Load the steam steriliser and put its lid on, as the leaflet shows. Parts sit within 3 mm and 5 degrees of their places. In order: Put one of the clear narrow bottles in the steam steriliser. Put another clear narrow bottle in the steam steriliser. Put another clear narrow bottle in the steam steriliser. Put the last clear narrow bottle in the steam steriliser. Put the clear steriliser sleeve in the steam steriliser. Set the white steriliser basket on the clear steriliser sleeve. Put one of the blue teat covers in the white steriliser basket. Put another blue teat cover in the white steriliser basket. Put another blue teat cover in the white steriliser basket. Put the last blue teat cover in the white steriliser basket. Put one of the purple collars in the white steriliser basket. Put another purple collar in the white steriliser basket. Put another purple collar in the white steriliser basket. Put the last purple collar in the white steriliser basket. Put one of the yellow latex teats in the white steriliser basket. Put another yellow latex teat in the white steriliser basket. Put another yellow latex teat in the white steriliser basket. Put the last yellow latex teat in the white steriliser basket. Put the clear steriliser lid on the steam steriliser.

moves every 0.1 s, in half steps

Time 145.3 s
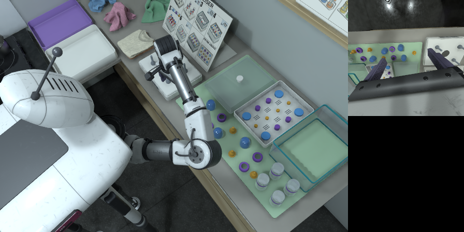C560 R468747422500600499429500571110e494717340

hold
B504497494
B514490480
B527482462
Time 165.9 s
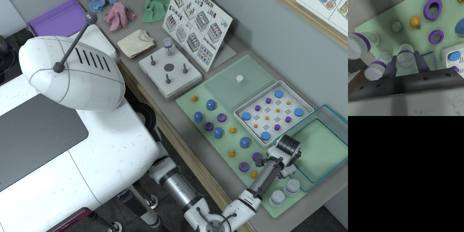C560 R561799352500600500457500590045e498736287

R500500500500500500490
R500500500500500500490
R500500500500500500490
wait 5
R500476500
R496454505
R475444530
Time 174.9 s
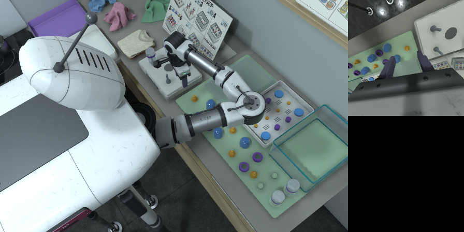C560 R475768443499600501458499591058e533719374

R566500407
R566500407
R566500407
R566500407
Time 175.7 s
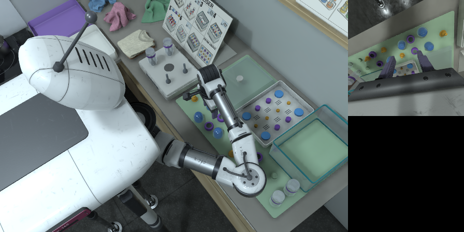C560 R503768403500600500458500591058e524721316

R566502407
R566500407
R566502407
R564502406e424492426
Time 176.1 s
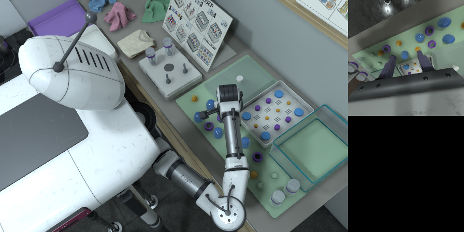C560 R517768383500600501457499591058e507724294

R564504406498500499500e422468434
R566504407e431476449
R566504407
R566506407
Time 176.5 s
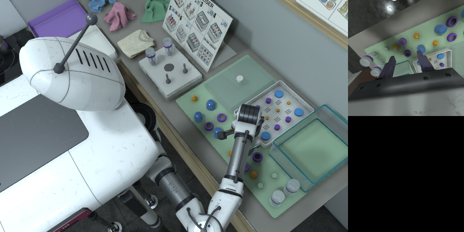C560 R531769363499600500457499590058e492721283

R564508406
R564512408e463504479
R565514409
R565518409
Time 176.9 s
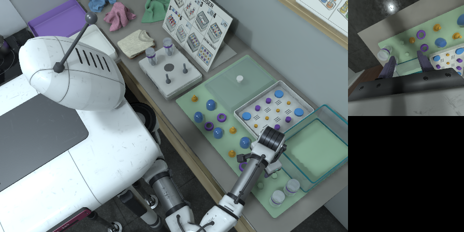C560 R545771344499600501457499590058e484723278

R562524412
R553532423498500499500e489512495
R542538440e495508498
R526538466
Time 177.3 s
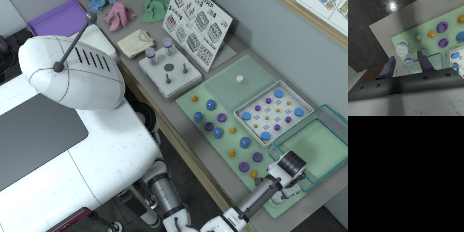C560 R556778327499600501457499590058e481726277

R513534486
R503522497
R502510501
hold
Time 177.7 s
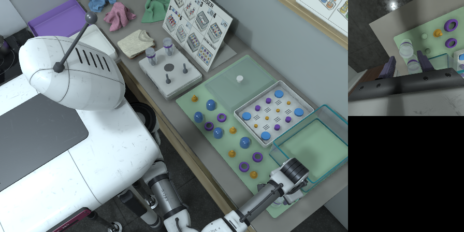C560 R558783325500600500457500590058e481728277

hold
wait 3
R497500501
hold
hold
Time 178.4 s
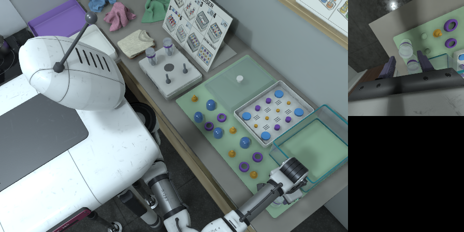C560 R557783325500600500457500590058e481728277

hold
R500520500
R497540501
R497556501
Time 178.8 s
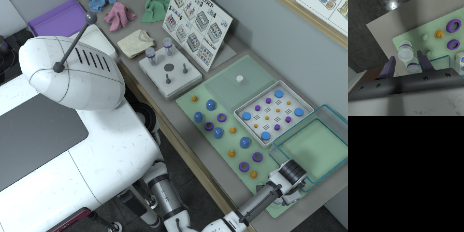C560 R557789326500600500457500590058e481731277

R500560500
R501552498e497518501
R500534500e501512503
R500516500e501508503
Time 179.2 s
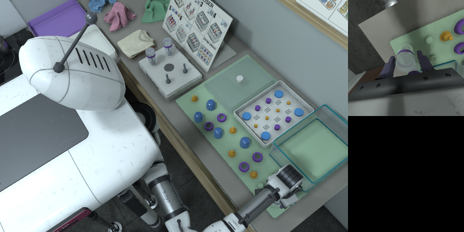C560 R557798326500600500457500590058e481735278

Re498502499
R500502500
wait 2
R500500500500500500460
R500500500500500500460
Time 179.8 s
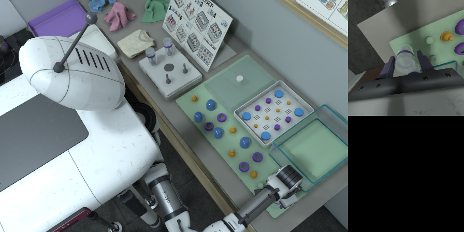C560 R557799326500600500457500590058e481736278

R500500500500500500460
hold
R500500500500500500460
R500500500500500500490
R500500500500500500490
R500500500500500500490
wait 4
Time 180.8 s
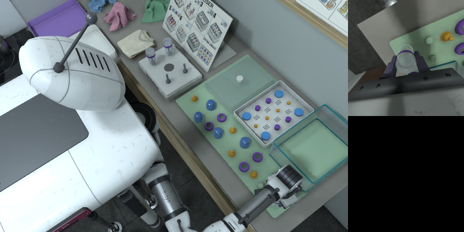C560 R557799326500600500457500590045e481736278

R500476500
R498454505
R483442534
R466444566
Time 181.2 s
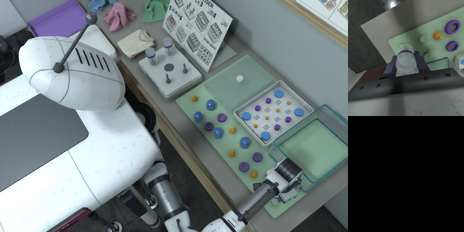C560 R555789330500600500457500591045e481733277

R456454588e521478507
R450464596500500500500e529482513
R448472600e533488515
R448476601e544494524
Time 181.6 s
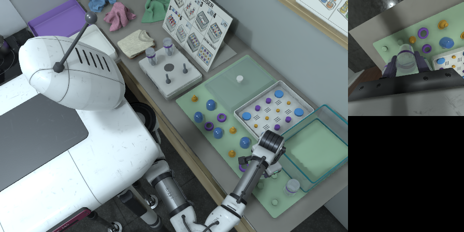C560 R544781351501600499458501591045e487729280

R448480601e550494529
R448482601e558492537
R448482601e563490544
R448482601502500501500e565492549
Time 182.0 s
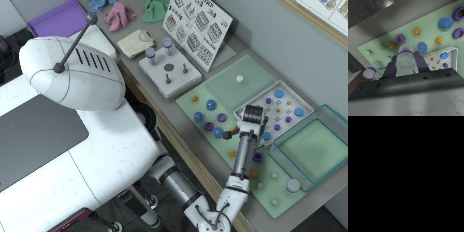C560 R533777372500600499458501591045e499727287

R448484601e569492560
R448484601e573490572
R448486601e573490581
R448486601e570488587
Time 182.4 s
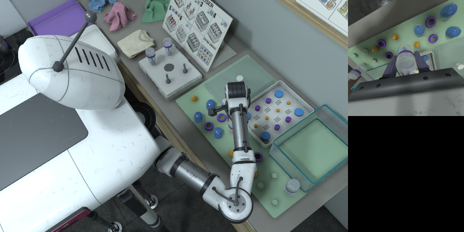C560 R521774394500600499458501591045e514725302

R448488601502500501500e566488596
R447488603e562486605
R447488603e556488613
R446490601e547490615
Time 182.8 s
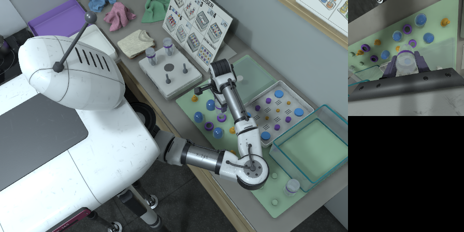C560 R512772413500600499458501591045e528722325

R448490601e537486622
R448490601e528486622
R448490601e518486625
R446490601e509486620
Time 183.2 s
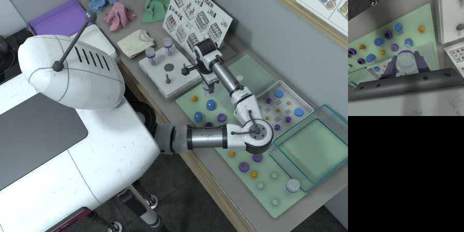C560 R499769437500600499458501591045e534718352

R446492601502500501500e499488618
R448492601
R447490603
R445494602
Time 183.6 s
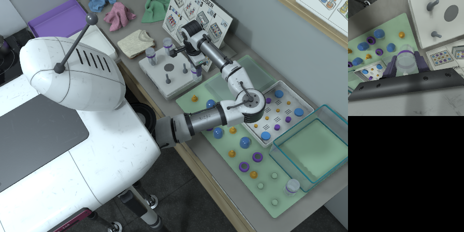C560 R487768459500600499458501591045e532716378

R448496601e466490610
R449498598e460488603
R453498589e460494589
R461502577e462500575
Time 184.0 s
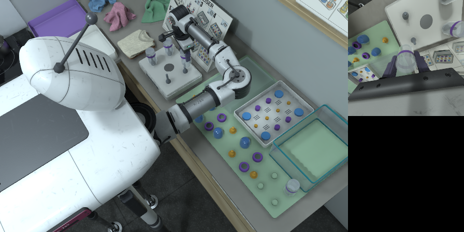C560 R477767479500600499458501591045e524715401

R474510552
R486516531
R496514514
R500508504
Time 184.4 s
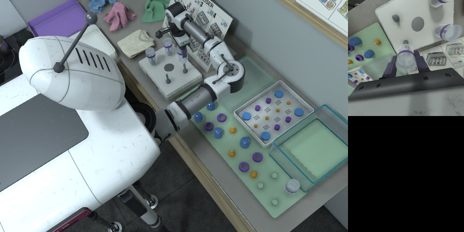C560 R474770485500600500458500591045e520716408

R501504498
R501502498
hold
hold
R501522498
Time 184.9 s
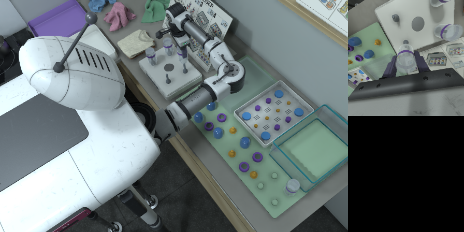C560 R474770485500600500458500591045e520717408

R503544497
R503558499
R502560501502500501500e503524497
R500552500
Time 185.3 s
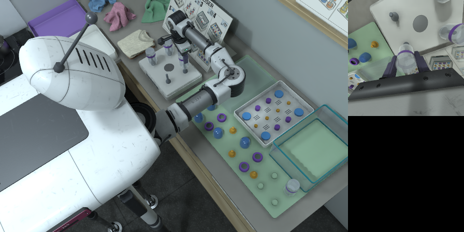C560 R474781485500600500458500591045e521722408

R500540500
R500532500
R500526500
R500518500
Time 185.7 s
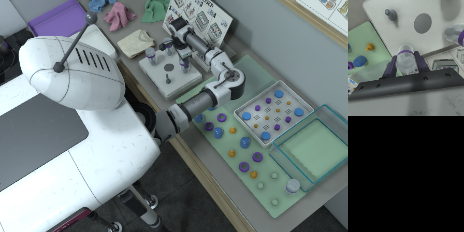C560 R474789485500600500458500591045e521726407

hold
hold
R500506500500500500514
hold
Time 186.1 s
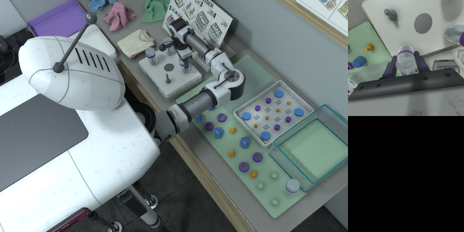C560 R474789485500600500458500591046e521726407

hold
hold
hold
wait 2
R500476500
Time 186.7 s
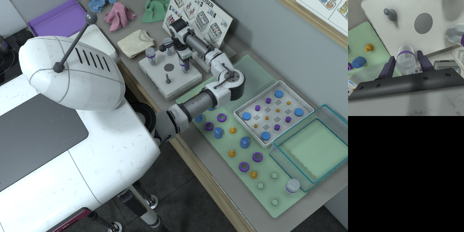C560 R474790485500600500458500591059e521727407

R501450498
R504420495
R508406486e505446489
R525412463e519446463
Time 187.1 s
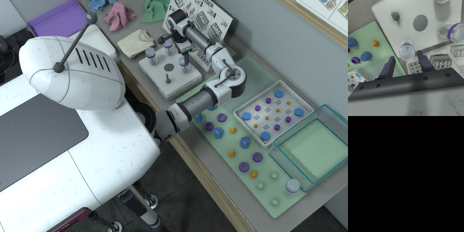C560 R475775484500600500458500591059e522719406

R543430434e532462433
R555448417
R559466408
R562478407e534492397
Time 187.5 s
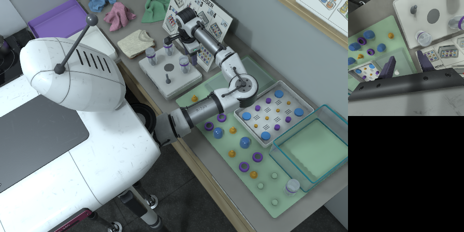C560 R484763470500600501458499591059e529714388

R563486405
R563490404
R563494404
R563496404e505506386
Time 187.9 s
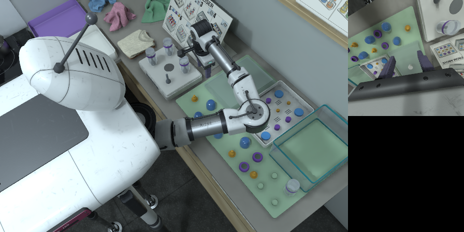C560 R499760447500600501458499591059e534715364

R563498404e497504385
R563500404498500499500
R563502404e481508391
R565504404e471482386
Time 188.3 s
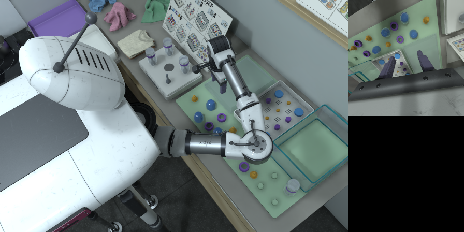C560 R513760426500600501458499591059e532716339

R565504404e463476389
R563506404
R563508405
R563510405498500499500
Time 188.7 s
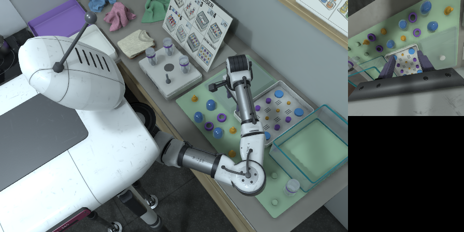C560 R526761406500600501458499591059e524716316

R563510404e451512423
R563512404e448508426
R563512404
R563514405
